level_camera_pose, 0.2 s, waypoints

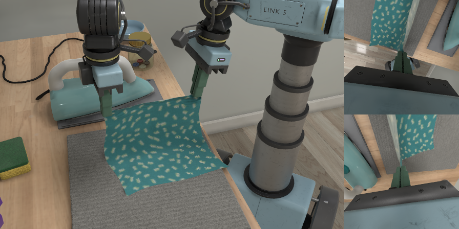R -138 478 607, -5 100 -2, 38 0 -93, 1. L 56 478 677, -19 98 -8, -38 1 92, 1. Camera 618, 0 63 78, 100 0 0
R465620402495600498538500407001 L514620419481598492462501592001

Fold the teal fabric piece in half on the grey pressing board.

R476642381480598491538499407000 L525643397481598492462500592002
